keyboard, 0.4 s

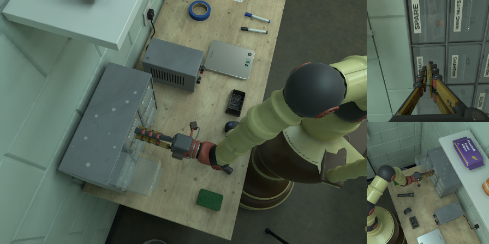R -125 863 277, -95 0 30, 0 100 0, 3. Camera 1114, 2 94 34, 100 -2 0

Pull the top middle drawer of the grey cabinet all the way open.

> d20 f1 s6 x2
